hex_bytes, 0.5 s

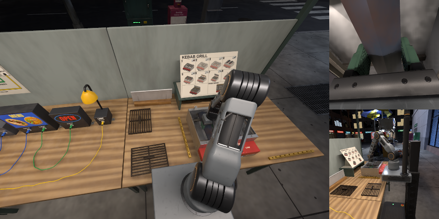R 287 700 446, 0 100 0, -99 0 -14, 56. Base. Head -8 50. Camera 802, 0 77 64, 100 0 0

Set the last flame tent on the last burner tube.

7FF80080B8008027E447D800800800800800
